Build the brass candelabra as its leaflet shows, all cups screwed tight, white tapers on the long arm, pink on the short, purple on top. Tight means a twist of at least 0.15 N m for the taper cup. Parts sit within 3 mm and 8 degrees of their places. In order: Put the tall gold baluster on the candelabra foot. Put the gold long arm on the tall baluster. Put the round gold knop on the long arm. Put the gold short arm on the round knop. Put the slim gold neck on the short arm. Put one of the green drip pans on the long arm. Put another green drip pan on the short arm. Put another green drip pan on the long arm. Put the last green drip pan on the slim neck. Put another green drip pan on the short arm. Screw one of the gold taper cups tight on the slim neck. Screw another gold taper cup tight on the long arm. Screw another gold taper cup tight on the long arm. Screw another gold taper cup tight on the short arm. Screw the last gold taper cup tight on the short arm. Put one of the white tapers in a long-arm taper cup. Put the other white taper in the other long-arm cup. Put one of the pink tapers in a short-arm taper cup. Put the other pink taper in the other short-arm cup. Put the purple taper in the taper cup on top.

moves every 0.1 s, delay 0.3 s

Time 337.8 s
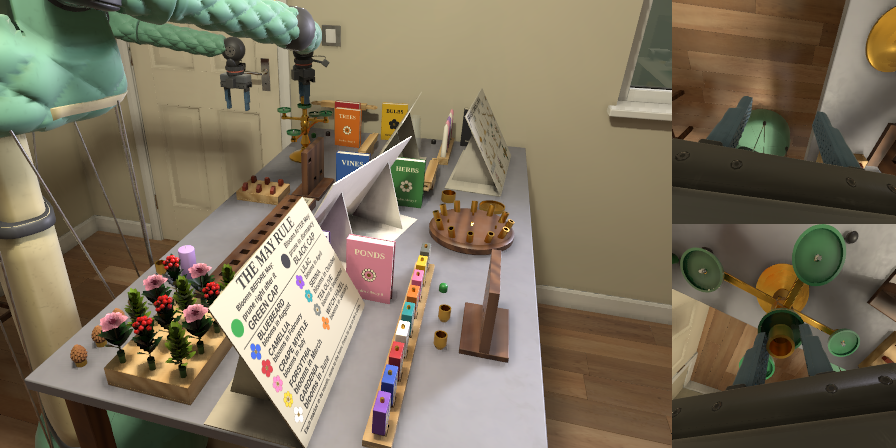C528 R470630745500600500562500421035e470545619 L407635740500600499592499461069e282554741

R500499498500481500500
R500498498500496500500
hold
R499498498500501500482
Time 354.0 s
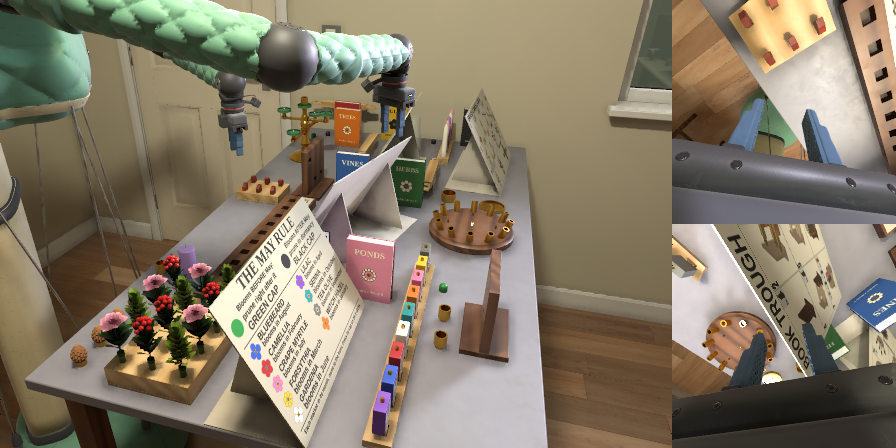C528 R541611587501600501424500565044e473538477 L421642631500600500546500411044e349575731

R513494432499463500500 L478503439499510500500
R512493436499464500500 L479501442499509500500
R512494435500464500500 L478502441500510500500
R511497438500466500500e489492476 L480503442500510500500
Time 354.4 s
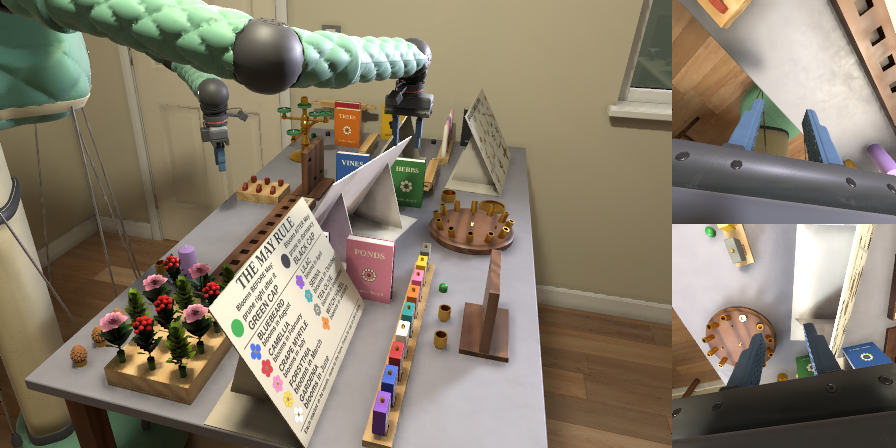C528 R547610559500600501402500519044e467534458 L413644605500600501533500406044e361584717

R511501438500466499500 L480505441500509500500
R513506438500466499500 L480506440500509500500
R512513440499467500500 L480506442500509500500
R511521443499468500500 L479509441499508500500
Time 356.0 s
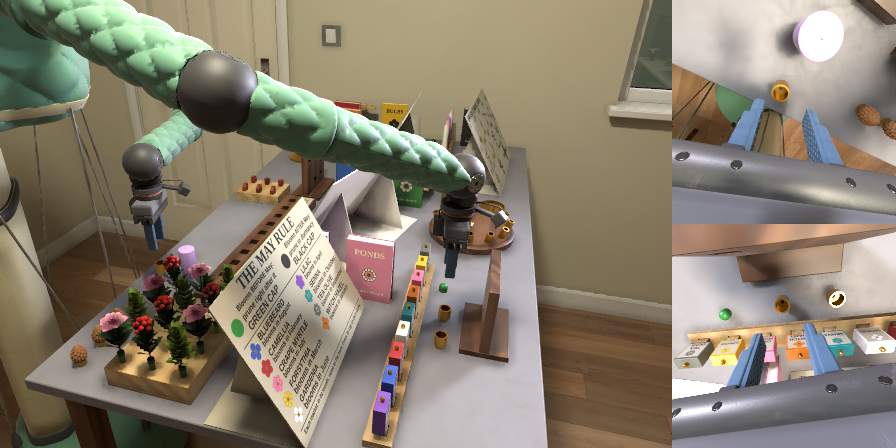C528 R562654486499600501487501401044e455544441 L388663532499600500497500400044e384608657

hold
hold
hold
R499498501
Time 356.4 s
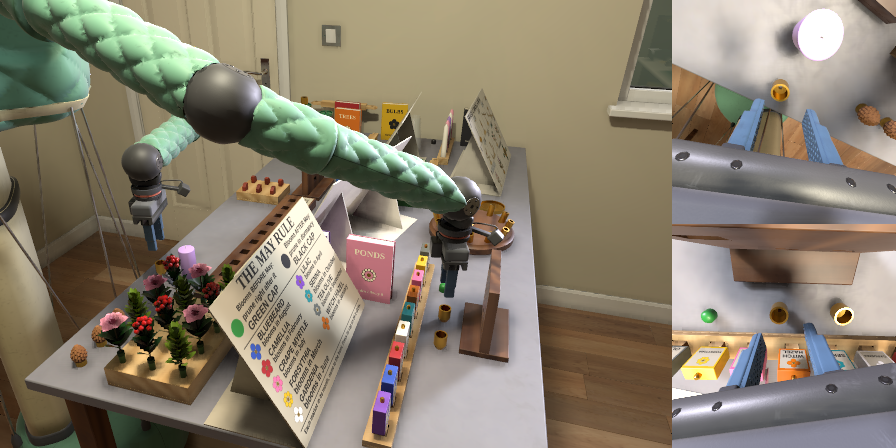C528 R561664485500600501497501400044e455549444 L388663531499600500497500400044e384608657

hold
L498499502
hold
hold
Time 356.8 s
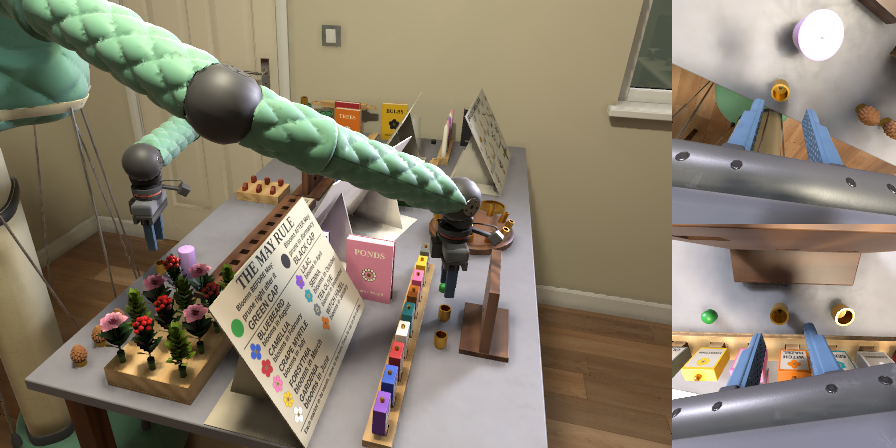C528 R561664485500600501497501400044e455549444 L388663532499600500497500400044e384608657

hold
R500508501 L498511502e496504499
R501519503499500500500 L498523504e492506501
R500529504 L498532505500500499500e491507501
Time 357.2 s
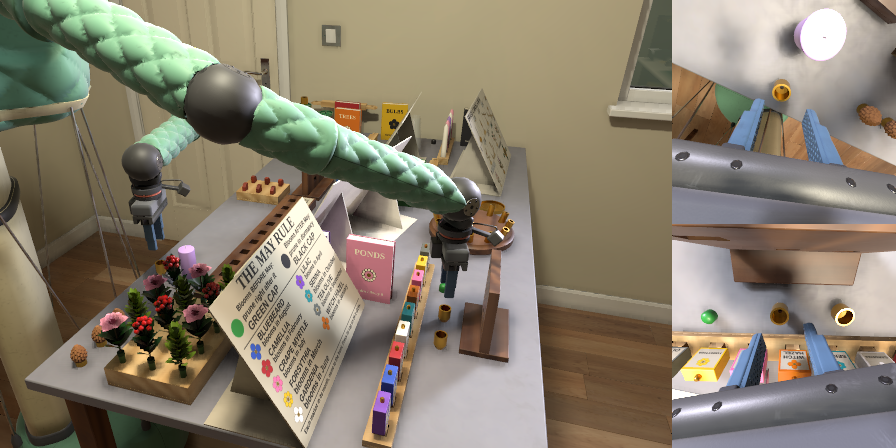C528 R561664485500600501497501400044e455549444 L388663532499600500497500400044e384608658

R501531504 L500534504e492506499
R499528502 L500530503e494506497
R499520502 L500522501e496505497
R497513500 L499514500
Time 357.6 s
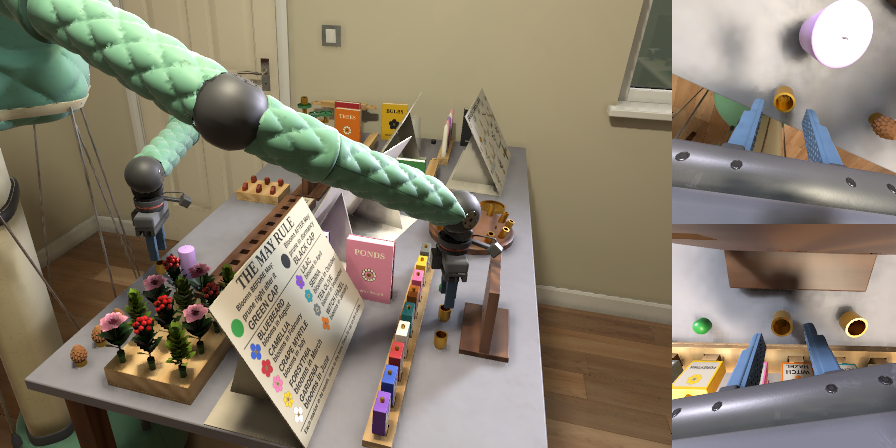C528 R562673486499600500497500400044e457553449 L388673533500600500497500400044e380610658

R498506500 L498508500
R498501501 L498503500
hold
L499499501
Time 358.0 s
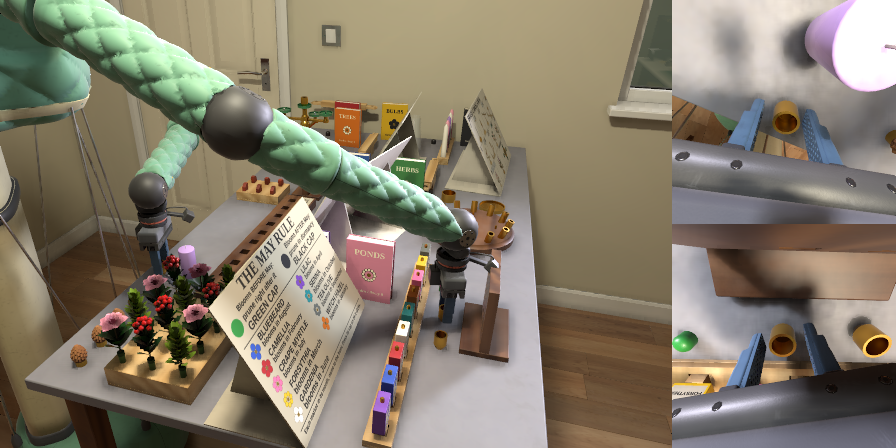C528 R562682486500600500497500400044e457560455 L388683533500600500497500400044e378613658

R499498500500500500473 L499499501500501500473
hold
hold
hold
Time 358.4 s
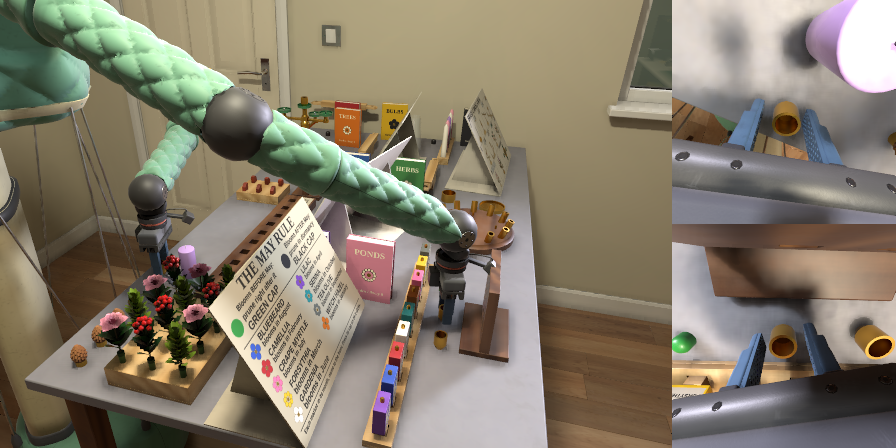C528 R562683486500600500497500400044e457560456 L388683534500600500497500400044e377613658

hold
hold
R498484500
R498468500
R498449500500499499500
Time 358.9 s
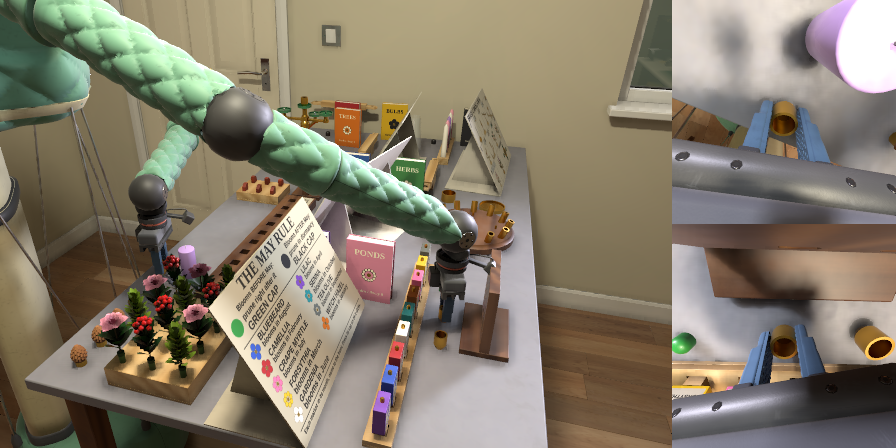C528 R562683486499600500497500400026e457560456 L388683534500600500496500400027e378613658

R497439502500497500500
R497430504500496500500
R494429509501495501500
R492428515500494501500
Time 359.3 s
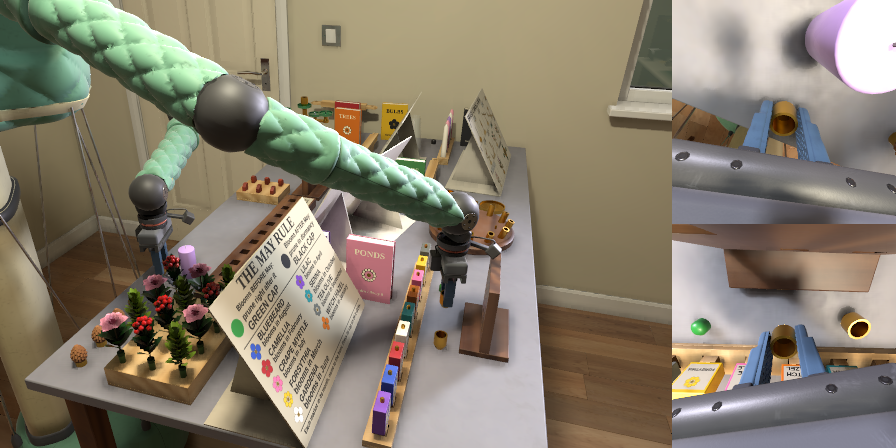C528 R562669486501600500498500400026e456554449 L388683533500600500496500400027e378613658

R490432521500493501500
R488436529500493500500e504479497
R486441535500493500500e505481501
R481446544500492501500
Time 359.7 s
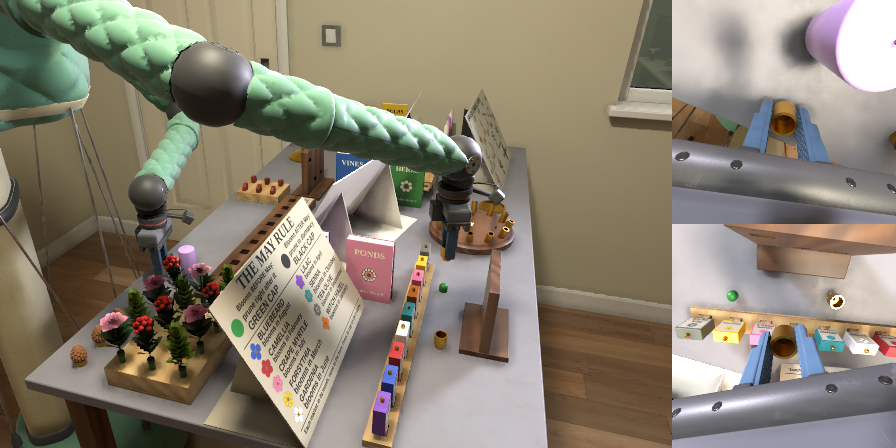C528 R559637492500600500507500400026e453537435 L388683533500600500496500400027e378613658

R477453551500491501500
R474463556500491501500
R473470559500492500500
R472478562500491500500
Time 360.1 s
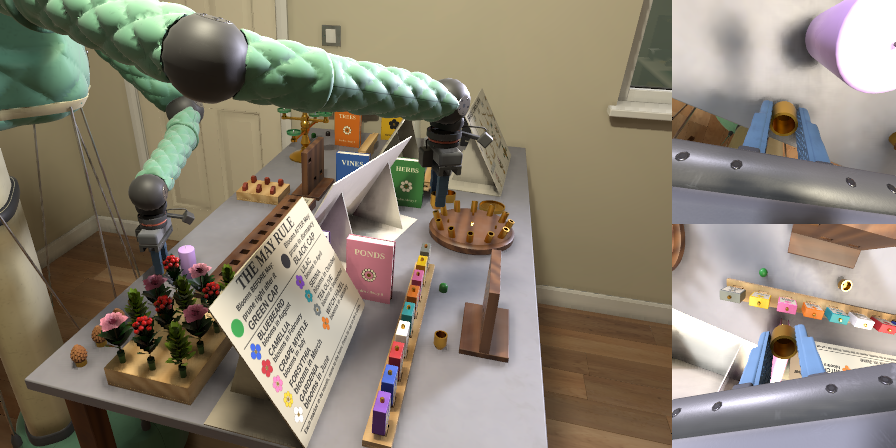C528 R554618506500600500517500401026e453530433 L388683534500600500496500400027e378612658

R472484561500491500500e517502526
R471490561500491501500e518502529
R470493562500490501500
R470496563501490500500
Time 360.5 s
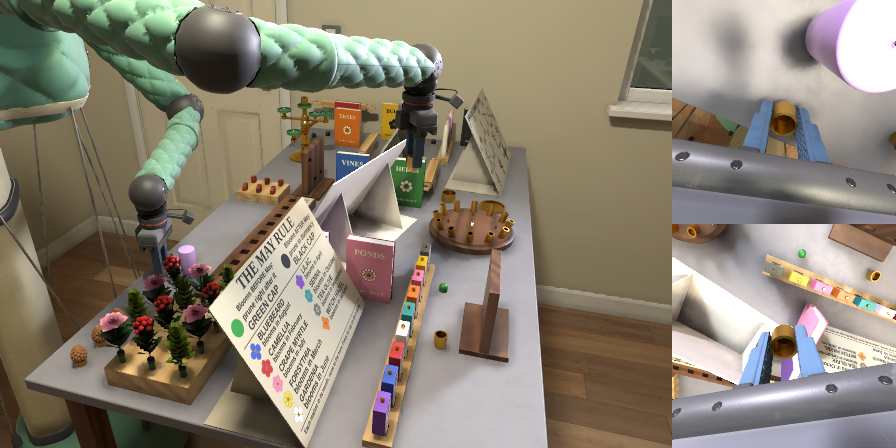C528 R543607530500600500529500404026e456528438 L388683534500600500496500400027e378612658

R471497565501490500500
R472497564500491500500
R471497564500490500500e519507544
R471499563500490500500e518506546
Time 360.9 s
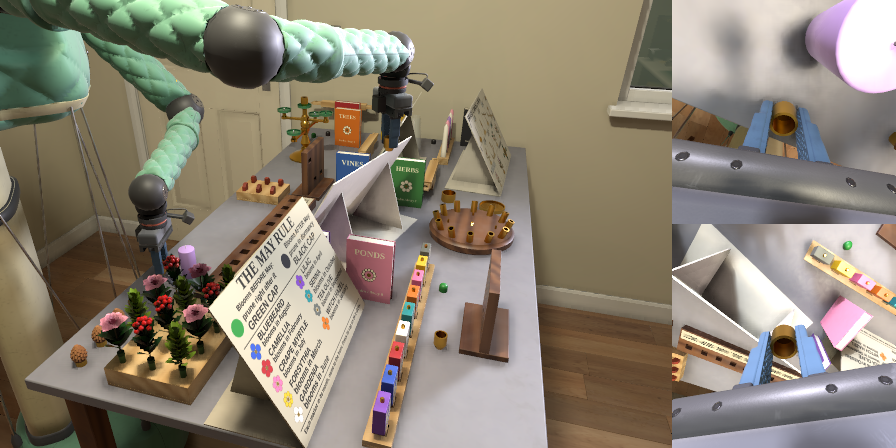C528 R530605559500600500544500410026e465530452 L388683534500600500496500400027e378613658

R471499562500490500500
R470498564500490500500
R470497564501490500500
R469497565501490500500
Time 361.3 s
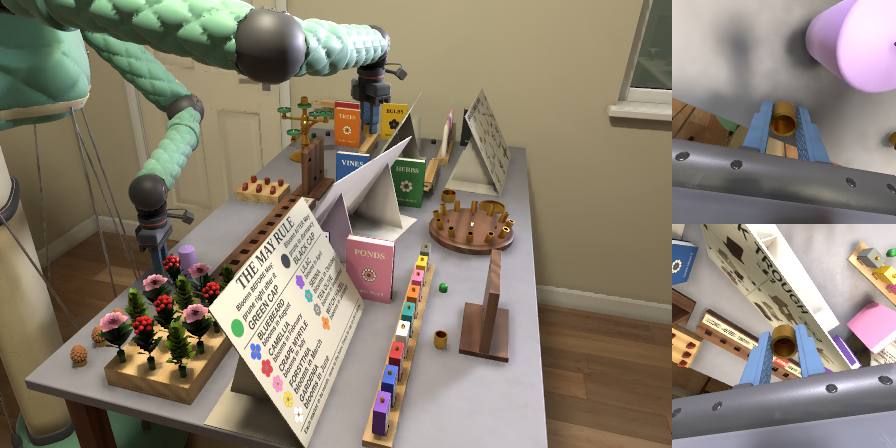C528 R519605586500600500556500417026e472532470 L388683534500600500496500400027e378613658

R469496564500490500500
R470497564500490500500
R471497565500490499500
R470498567500490499500
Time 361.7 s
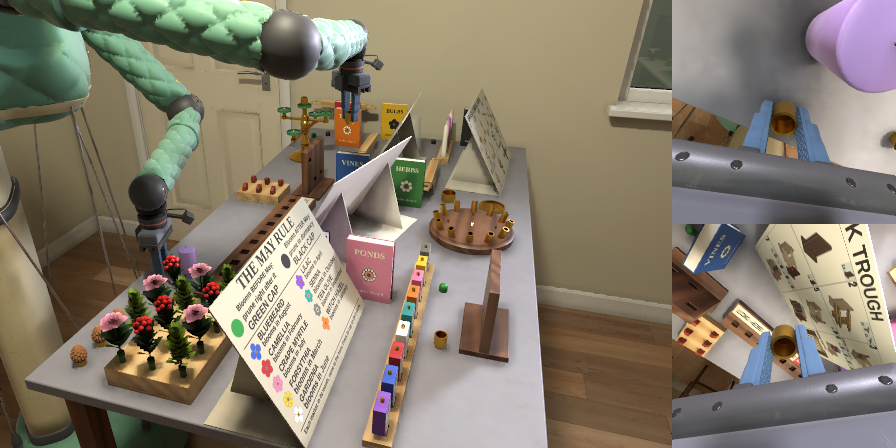C528 R508605609500600500566500425026e476534485 L388683534500600500496500400027e378613657

R470498566500490500500
R470499564501490500500
R470498565501491500500
R472499564500491499500
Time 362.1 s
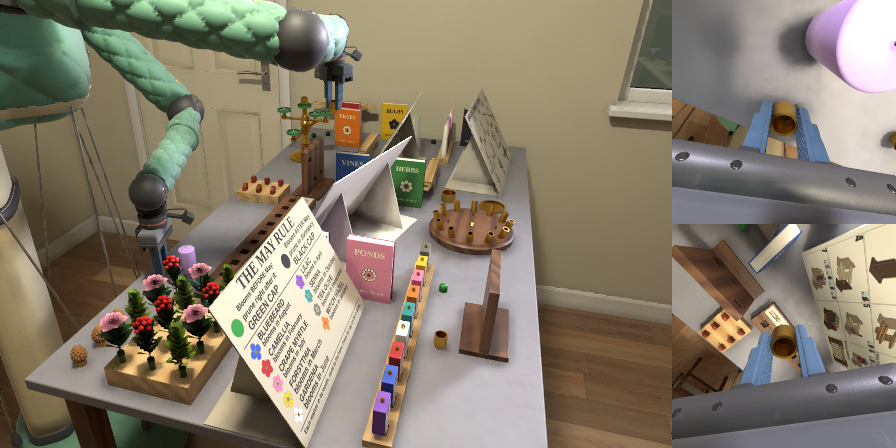C528 R497604636500600499576500435026e479535509 L388683534500600500496500400027e378613657

R473500564500491499500
R473503565501491500500
R472506565501492500500
R472511563500492499500
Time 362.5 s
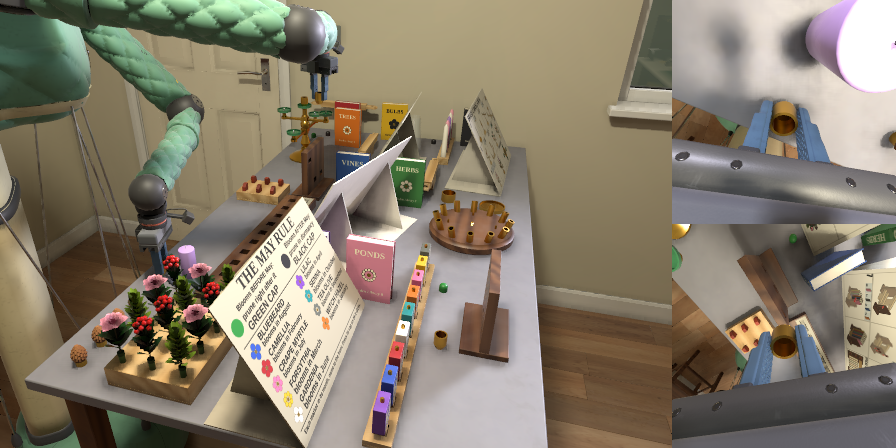C528 R484605667500600500585500448026e476537541 L388683534500600500496500400027e378613657

R472515562500492499500
R474523557501493499500
R476531554501493500500
R479540547501493500500
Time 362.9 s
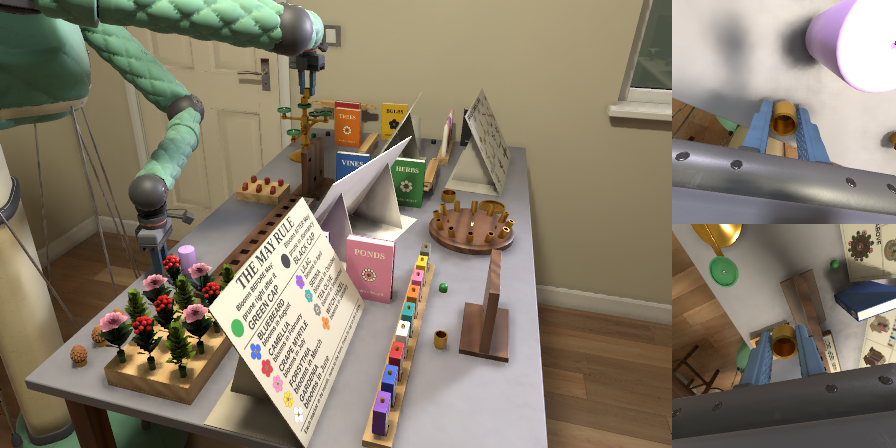C528 R473610693500600499591500458026e467538568 L388683534500600500496500400027e378613657

R483544537501494499500
R488544524501496499500
R493537513501497499500
R497529504501497499500
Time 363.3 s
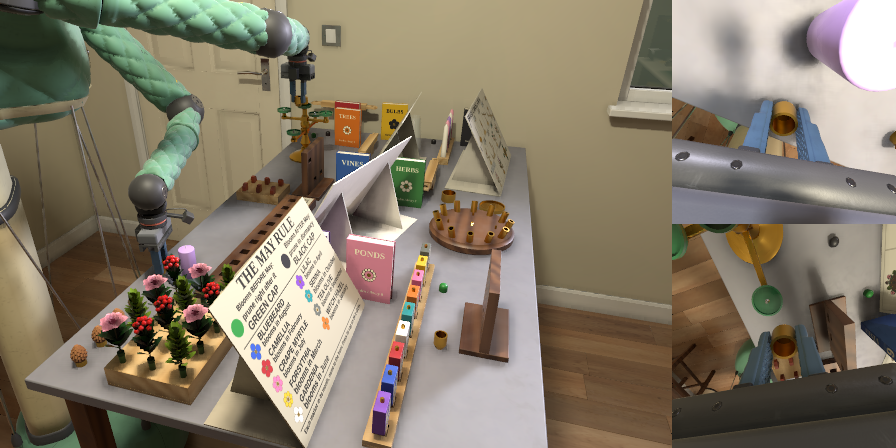C528 R465623712499600500594501466026e456543585 L388683534500600500496500400027e378613657

R498521500
R500510499500499500500
hold
hold
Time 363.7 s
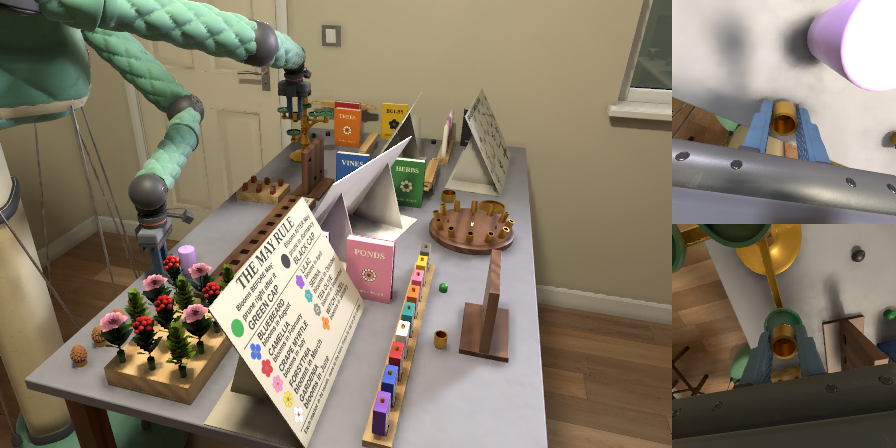C528 R463639718500600500596500471026e445552595 L388683534500600500496500400027e378613657

hold
R496501495
R494504492
R495505492
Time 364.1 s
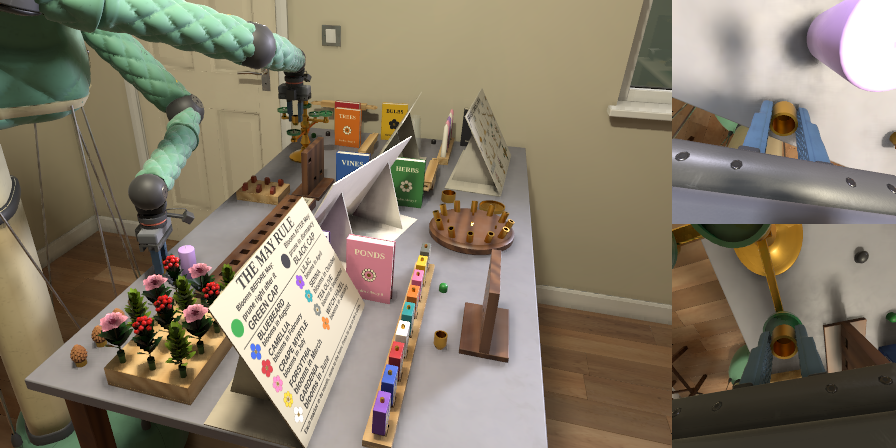C528 R463640718500600500596500472026e444552596 L388683534500600500496500400027e378613657

R496504495
R497504497
R498503498
hold
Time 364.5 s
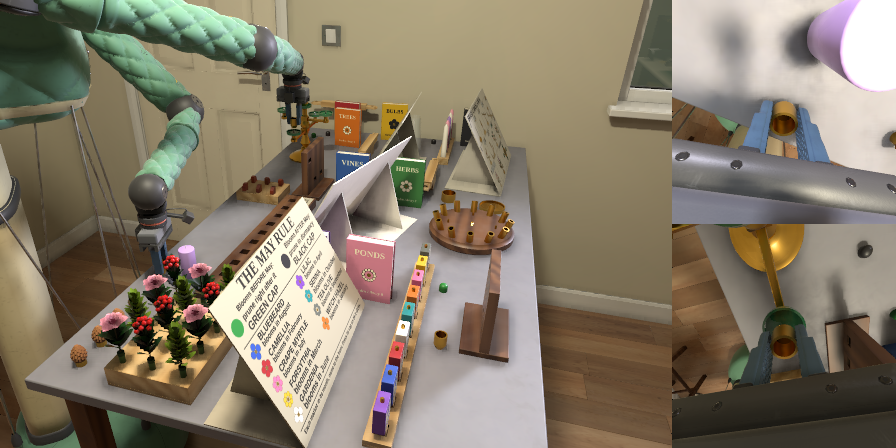C528 R461643716500600500596500471026e445554594 L388683534500600500496500400027e378613657

hold
hold
R499501498
R499505498
R499504498
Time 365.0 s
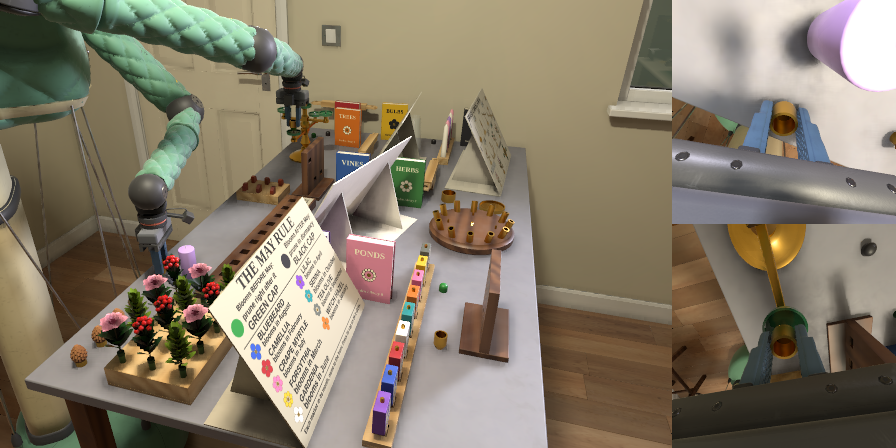C528 R461644716500600500596500471026e445555594 L388683534500600500496500400027e378613657

hold
hold
R500497499500524500500
R500497499500547500500
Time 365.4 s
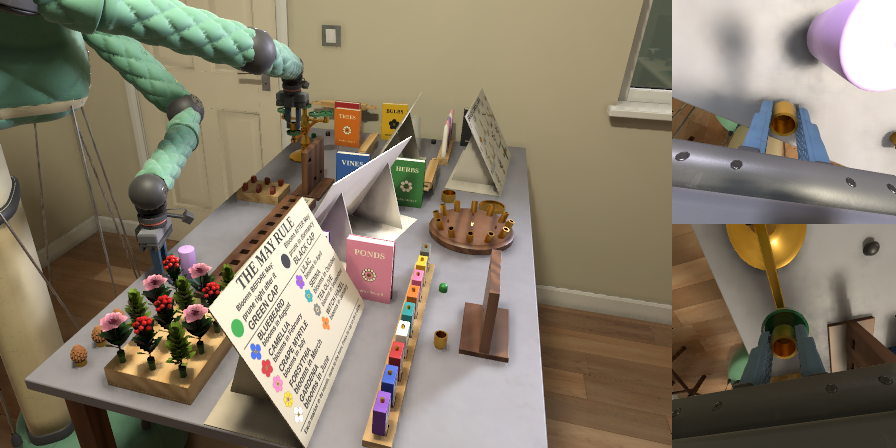C528 R461646716500600500596500472026e444556594 L388683534500600500496500400027e378613657

R500497499500557500500e490512505
R500498499501559500500
R500498499501558500500
R500497499500559500500
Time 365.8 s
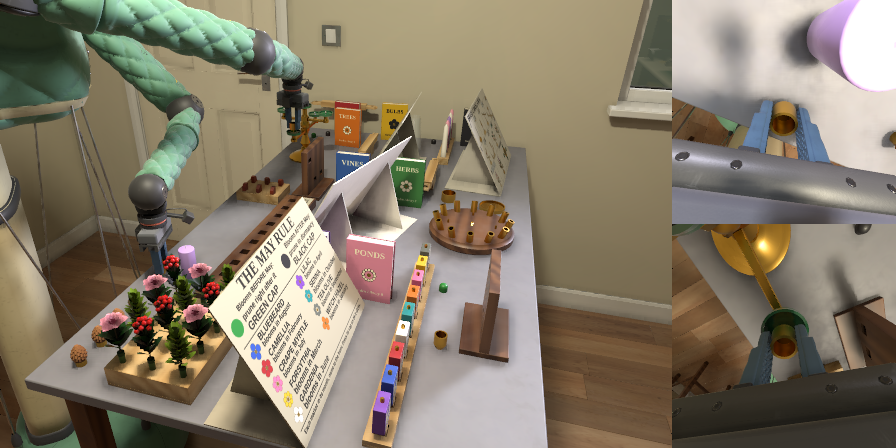C528 R461646716500600500582500443026e444556594 L388683534500600500496500400027e378613657

R500498500500560500500
R500498500500558500500
R500498500500559499500
R499498500500559499500
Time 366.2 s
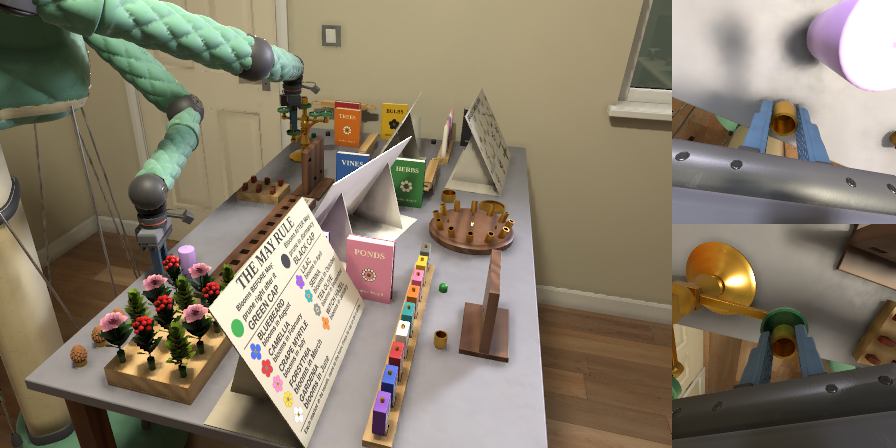C528 R461646716500600500501500400026e443560593 L388683534500600500496500400027e378613657

R499498500500559500500
R499498500501558500500e491510505
R499498500500559500500
R499498500500559500500
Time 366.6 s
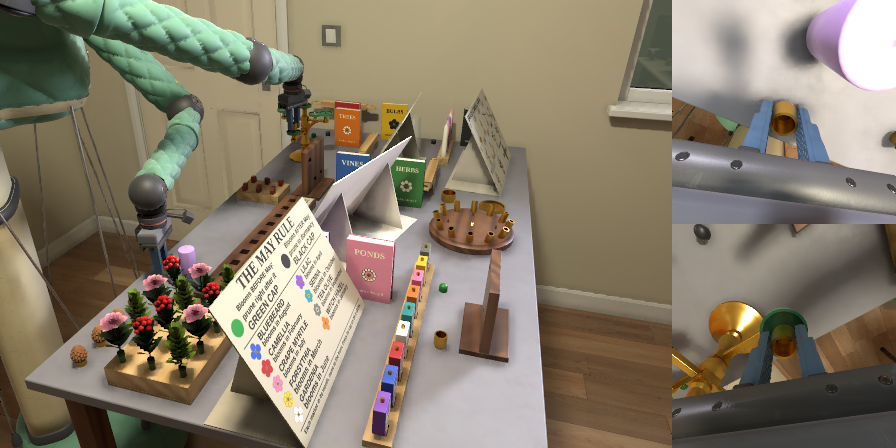C528 R462646715500600500433500426026e442562593 L388683534500600500496500400027e378613657

R499498500501558500500
R499498501501558500500e489510506
R499498501500558500500
R499498501500559499500
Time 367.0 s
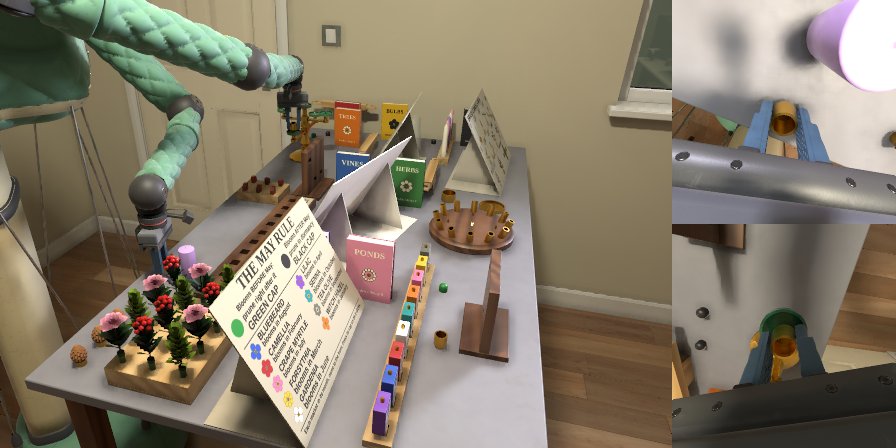C528 R462646715500600500400500500026e441566592 L388683534500600500496500400027e378613657

R499498501500559499500
R499498501501558500500
R499498501501559499500e487510507
R499498501500559499500
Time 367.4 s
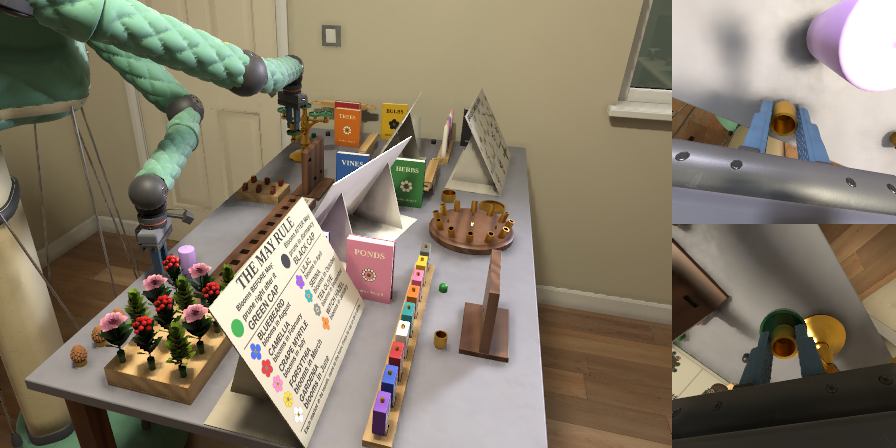C528 R461646715500600499442500581026e438570592 L388683534500600500496500400027e378613657

R499498501501558500500
R499498501501558500500
R500498501500558500500
R500498501501558500500
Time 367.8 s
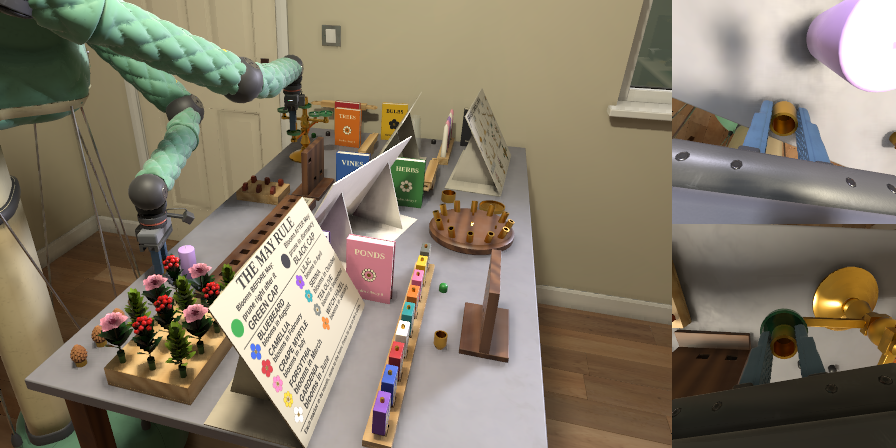C528 R461646715500600500523500597026e434575592 L388683534500600500496500400027e378613657

R500497501501557500500e486507509
R500497501500543500500
R499497501501519500500
hold
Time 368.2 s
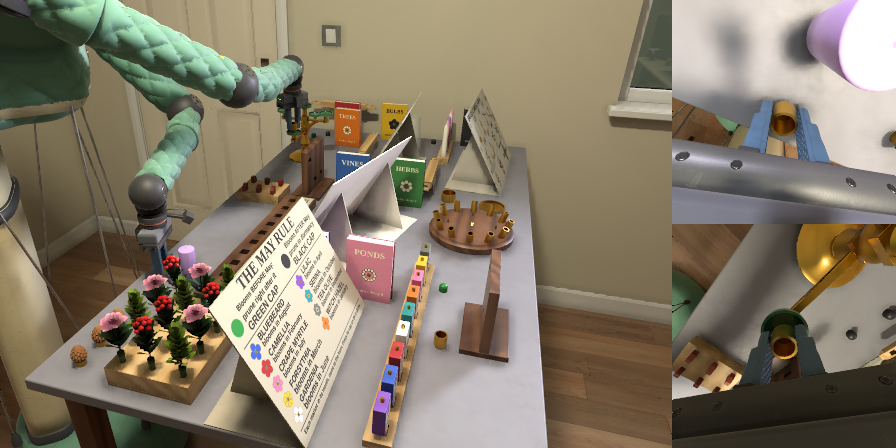C528 R461646715500600500588500548026e431579593 L388683534500600500496500400027e378613657

hold
R499498498500500500500
hold
hold
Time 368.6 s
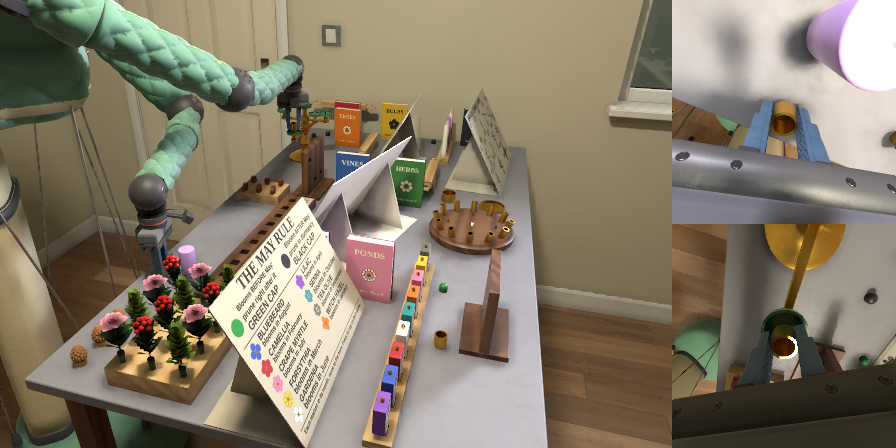C528 R461646715500600499597500522026e430580593 L388683534500600500496500400027e378613657

hold
hold
R499498500501475500514e508483506
R499497501501451500509
R500498500500440500500
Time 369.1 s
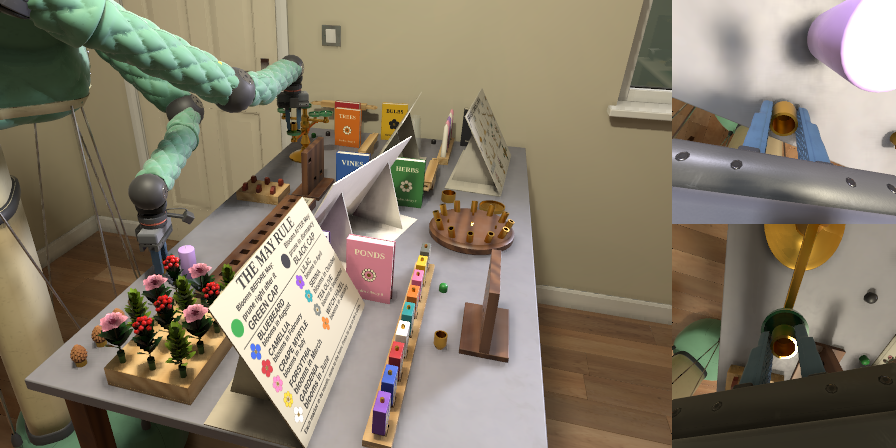C528 R461646715500600499598500522026e430580593 L388683534500600500496500400027e378613657

R500498499500440500500
R500498498500439500500
R499497498500439500500
R499498497500441500500
